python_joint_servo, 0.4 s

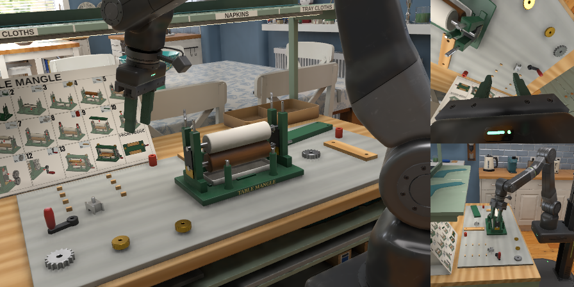R joints -34 27 83 0 55 -4, 536 244 973, 20 14 -97, -62 79 -1, 47. Torso joints 376. Base. Camera -240 480 1184, 84 -44 -32, -49 -87 -7
arm.servo_j([-0.593, 0.479, 1.444, 0.006, 0.964, -0.077])
arm.gripper.move(0.047)
torso.move(0.376)
base.move(0.000, 0.000, 0.000)

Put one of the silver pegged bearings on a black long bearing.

arm.servo_j([-0.701, 0.600, 1.442, -0.118, 0.808, 0.339])
